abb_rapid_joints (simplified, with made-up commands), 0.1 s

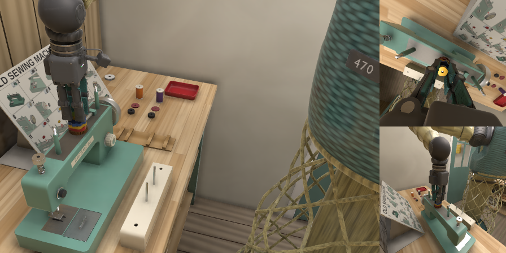R joints 126 73 30 124 84 63 -104, 542 -426 251, 0 0 -100, -49 -87 0, 21. Torso joints 841. Base. Camera 634 266 694, -41 -70 -58, -89 45 9
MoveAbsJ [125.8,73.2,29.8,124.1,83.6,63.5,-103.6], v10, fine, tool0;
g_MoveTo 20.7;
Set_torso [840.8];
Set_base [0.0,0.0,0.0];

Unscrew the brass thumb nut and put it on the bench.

MoveAbsJ [126.9,72.9,28.7,124.3,83.9,63.2,-128.0], v50, fine, tool0;
g_MoveTo 11.6;
